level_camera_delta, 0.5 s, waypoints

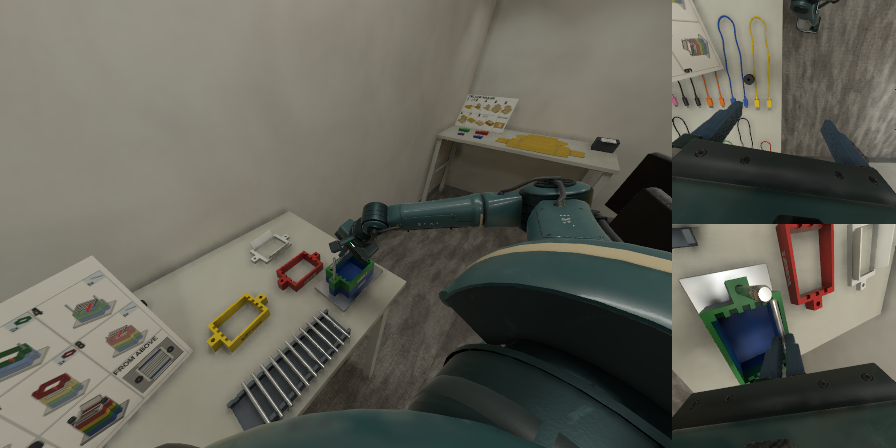R 25 483 479, -31 89 33, -68 -45 58, 7. L -431 354 -274, 0 100 0, 58 0 -81, 110. Base. Head -36 37. Camera 581, 0 61 80, 100 0 0

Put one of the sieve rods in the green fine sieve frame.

R499514502500501501493 B500500500
